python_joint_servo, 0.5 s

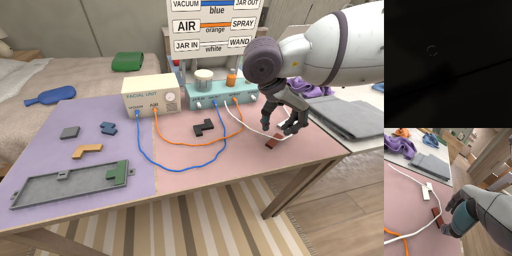R joints 160 64 -126 128 -88 115 -9, 534 -401 889, -1 -2 -100, -39 -92 2, 42, tips 21 27 153, 30 89 155, 6 89 154. L joints 102 57 -36 63 103 -108 -77, 759 560 932, 0 -3 -100, -9 100 -3, 66, tips 21 -15 153, 30 -101 155, 5 -102 155. Torso joints 281. Camera 257 -24 1235, 70 -21 -69, -29 -96 0
right.servo_j([2.787, 1.124, -2.202, 2.237, -1.540, 2.014, -0.165])
right.gripper.move(0.042)
right.move_thumb(0.021, 0.027, 0.153)
right.move_index(0.030, 0.089, 0.155)
right.move_middle(0.006, 0.089, 0.154)
left.servo_j([1.777, 1.003, -0.625, 1.092, 1.790, -1.891, -1.344])
left.gripper.move(0.066)
left.move_thumb(0.021, -0.015, 0.153)
left.move_index(0.030, -0.101, 0.155)
left.move_middle(0.005, -0.102, 0.155)
torso.move(0.281)

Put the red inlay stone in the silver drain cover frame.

right.servo_j([2.772, 1.108, -2.213, 2.139, -1.348, 2.005, 0.127])
right.move_index(0.030, 0.090, 0.155)
right.move_middle(0.006, 0.089, 0.155)
left.servo_j([1.779, 1.002, -0.626, 1.093, 1.785, -1.890, -1.346])
